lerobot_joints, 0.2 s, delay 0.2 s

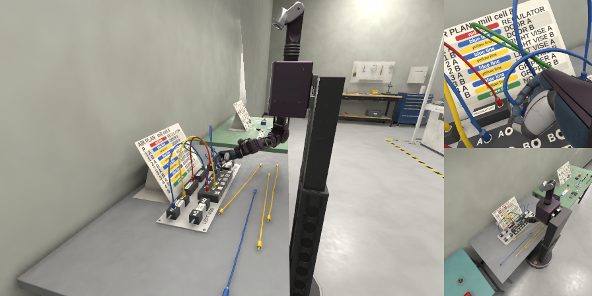R joints -2 18 -63 110 -48 -52 132, 347 88 121, 41 74 -54, 88 -48 0, 0, tips 15 31 90, 16 45 91, 6 38 53, -9 36 47, -18 35 43. Torso joints 863. Base. Camera 27 1043 541, 27 -91 -31, -95 -30 2
{"j1.pos": -2.3, "j2.pos": 18.3, "j3.pos": -62.7, "j4.pos": 110.4, "j5.pos": -47.7, "j6.pos": -52.1, "j7.pos": 132.4, "grip.pos": 0, "thumb_x.pos": 14.5, "thumb_y.pos": 31.2, "thumb_z.pos": 90.3, "index_x.pos": 15.9, "index_y.pos": 45.3, "index_z.pos": 91.3, "middle_x.pos": 5.6, "middle_y.pos": 38.1, "middle_z.pos": 52.9, "ring_x.pos": -8.8, "ring_y.pos": 35.8, "ring_z.pos": 47.4, "little_x.pos": -18.4, "little_y.pos": 35.1, "little_z.pos": 43.2, "t1.pos": 863.0, "forward.pos": 0.0, "left.pos": 0.0, "turn_left.pos": 0.0}

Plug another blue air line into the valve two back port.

{"j1.pos": -2.1, "j2.pos": 18.5, "j3.pos": -62.8, "j4.pos": 110.4, "j5.pos": -47.1, "j6.pos": -51.7, "j7.pos": 132.0, "grip.pos": 0, "thumb_x.pos": 16.0, "thumb_y.pos": 43.6, "thumb_z.pos": 83.3, "index_x.pos": 18.3, "index_y.pos": 33.3, "index_z.pos": 84.3, "middle_x.pos": 5.6, "middle_y.pos": 38.1, "middle_z.pos": 51.4, "ring_x.pos": -8.8, "ring_y.pos": 36.8, "ring_z.pos": 45.9, "little_x.pos": -18.3, "little_y.pos": 35.1, "little_z.pos": 42.7, "t1.pos": 863.0, "forward.pos": -0.1, "left.pos": 0.1, "turn_left.pos": 0.0}
